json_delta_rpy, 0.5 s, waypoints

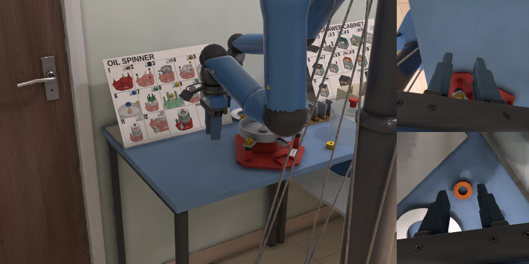R 606 -306 39, 14 11 -98, 64 -77 0, 41. L 324 127 132, 0 0 -100, 86 -51 0, 32. Base. Camera -515 1176 749, 59 -69 -42, -76 -65 -1

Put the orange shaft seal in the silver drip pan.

{"right": {"position": {"x": 0.8, "y": 0.5, "z": -24.5}, "rotation": {"roll": 0.4, "pitch": 0.3, "yaw": 0.5}}, "left": {"position": {"x": -0.2, "y": 0.0, "z": 0.1}, "rotation": {"roll": 0.0, "pitch": 0.0, "yaw": -0.1}}, "base": {"forward": 0.0, "left": -0.1, "turn_left": 0.0}}
